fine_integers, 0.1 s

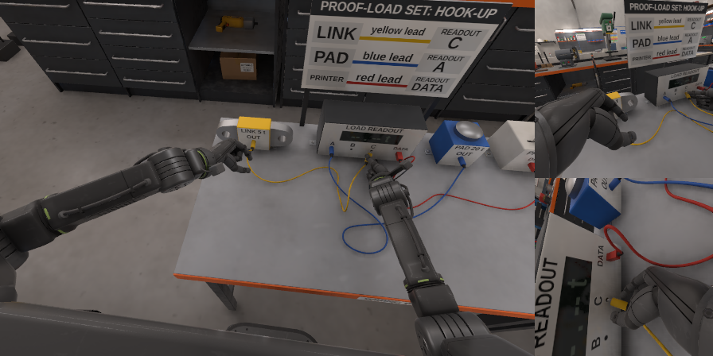R 631 -241 887, 92 38 -13, 18 -69 -70, 15, tips 12 20 104, 13 59 105, 5 37 62, -8 34 55, -17 33 50. L 497 102 987, 14 -61 -78, -98 1 -18, 11, tips 12 -23 104, 12 -56 105, 6 -36 62, -8 -34 56, -18 -33 50. Base. Head 7 56. Camera 117 9 1488, 56 7 -82, 12 -99 0
63149,-24107,88687,-18946,3794,-14093,1523,1228,1997,10433,1258,5881,10537,544,3678,6183,-800,3359,5543,-1747,3263,4962,49723,10234,98712,18294,-19587,8219,1076,1234,-2288,10431,1246,-5620,10508,553,-3630,6198,-813,-3395,5550,-1809,-3308,4972,0,0,0,1192,9700

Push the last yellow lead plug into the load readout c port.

63488,-23960,87818,-18392,3869,-14621,1488,1230,2006,10433,1221,5832,10531,542,3682,6141,-809,3414,5473,-1747,3279,4973,49938,10229,98646,18297,-19563,8168,1102,1221,-2297,10430,1231,-5602,10504,468,-3683,6185,-815,-3400,5504,-1788,-3310,4954,18,7,1,1191,9699
